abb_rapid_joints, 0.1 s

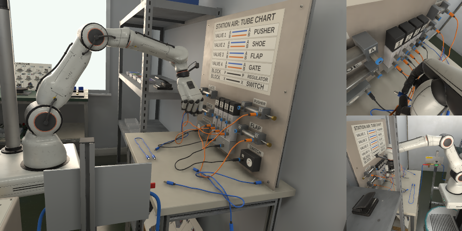R joints -6 24 78 -42 81 74, 723 26 1028, 13 35 -93, 15 -93 -33, 0, tips 26 53 154, 27 78 156, 9 64 89, -14 61 79, -31 60 72. Torso joints 463. Base. Camera 74 -988 1311, 46 85 -24, 88 -46 8
MoveAbsJ [-5.6,24.2,78.0,-41.9,81.4,73.7], vmax, fine, tool0;
g_MoveTo 0.0;
Set_thumb [25.9,53.0,154.2];
Set_index [27.3,78.0,156.4];
Set_middle [9.3,64.4,88.7];
Set_ring [-14.4,61.2,79.2];
Set_little [-31.2,59.8,71.8];
Set_torso [463.4];
Set_base [0.0,0.0,0.0];

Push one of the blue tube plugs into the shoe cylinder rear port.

MoveAbsJ [-7.7,26.9,74.5,-47.0,85.8,86.1], vmax, fine, tool0;
Set_thumb [27.2,67.0,147.2];
Set_index [29.1,64.1,148.4];
Set_ring [-14.5,61.3,78.9];
Set_little [-30.6,59.7,71.9];
Set_base [-0.1,0.0,0.0];
